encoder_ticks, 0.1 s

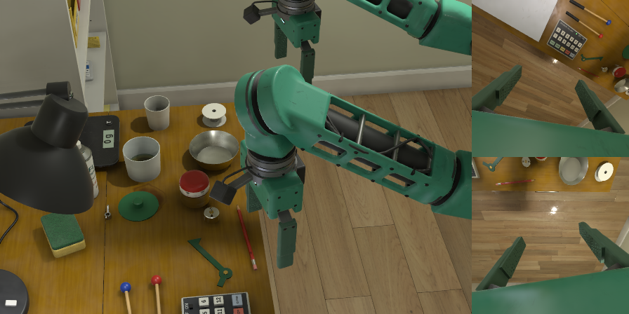R joints 32 -31 30 116 115 154 83, 260 -399 300, 0 0 -100, 0 -100 0, 104. L joints -27 31 -8 94 109 161 135, 476 -4 343, 0 0 -100, 0 -100 0, 104. Torso joints 556. Base. Camera 783 688 1205, -25 -68 -69, -93 36 -1
2411,1690,2394,3367,3357,3796,2994,104,1745,2402,1955,3123,3284,3879,3587,104,556,0,0,2048

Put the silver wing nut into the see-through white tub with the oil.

2412,1690,2394,3368,3359,3795,2994,104,1744,2403,1955,3122,3283,3880,3586,104,556,6,-25,2124
